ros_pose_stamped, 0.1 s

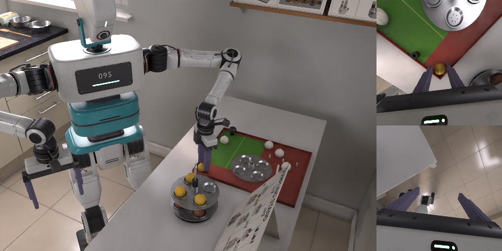R 409 -251 938, 0 0 -100, 1 -100 0, 128. L 339 323 817, 0 0 -100, 100 -7 0, 45. Base. Camera 1292 -236 1758, -74 37 -56, 44 90 2
right_pose: {position: {x: 0.4086, y: -0.2511, z: 0.9383}, orientation: {x: -1.000, y: -0.004, z: 0.001, w: 0.000}}
right_gripper: {position: 0.1280}
left_pose: {position: {x: 0.3386, y: 0.3230, z: 0.8166}, orientation: {x: 0.732, y: 0.681, z: 0.001, w: 0.000}}
left_gripper: {position: 0.0454}
base: {forward: 0.0000, left: 0.0000, turn_left: 0.000}

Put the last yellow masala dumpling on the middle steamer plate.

right_pose: {position: {x: 0.4089, y: -0.2512, z: 0.9384}, orientation: {x: -1.000, y: -0.004, z: 0.001, w: 0.000}}
left_pose: {position: {x: 0.3386, y: 0.3228, z: 0.8096}, orientation: {x: 0.732, y: 0.681, z: 0.002, w: 0.001}}
base: {forward: -0.0002, left: 0.0000, turn_left: 0.000}
